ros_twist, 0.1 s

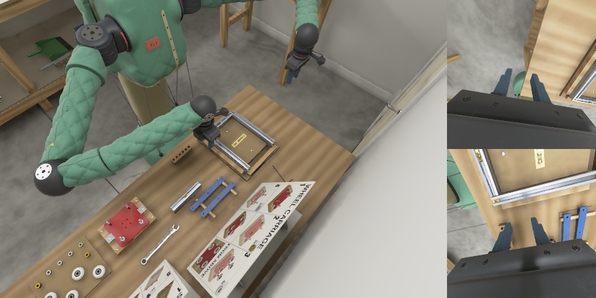R 623 -197 103, 0 1 -100, 100 -1 0, 40. L 691 271 152, -1 0 -100, -1 -100 0, 40. Base. Camera 1018 -550 974, -32 37 -87, 74 67 2

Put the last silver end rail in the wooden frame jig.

right_twist: {linear: {x: 0.085, y: -0.210, z: 0.016}, angular: {x: -0.02, y: -0.02, z: 0.05}}
right_gripper: {position: 0.040}
left_twist: {linear: {x: 0.000, y: 0.000, z: 0.000}, angular: {x: 0.00, y: 0.00, z: 0.00}}
left_gripper: {position: 0.040}
cmd_vel: {linear: {x: 0.000, y: 0.000}, angular: {z: 0.00}}
